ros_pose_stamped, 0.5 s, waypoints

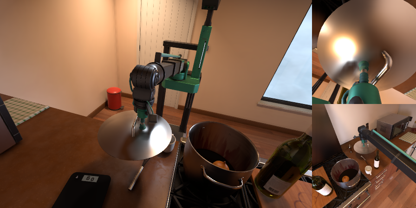R 1014 3 253, 0 0 -100, 76 -65 0, 0. Camera 1401 136 599, -84 -20 -51, -28 96 9
pose: {position: {x: 1.0136, y: 0.0031, z: 0.2533}, orientation: {x: -0.907, y: -0.421, z: 0.002, w: 0.000}}
gripper: {position: 0.0000}

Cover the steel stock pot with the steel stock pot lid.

pose: {position: {x: 0.9749, y: 0.1956, z: 0.2693}, orientation: {x: -0.907, y: -0.421, z: 0.001, w: 0.000}}
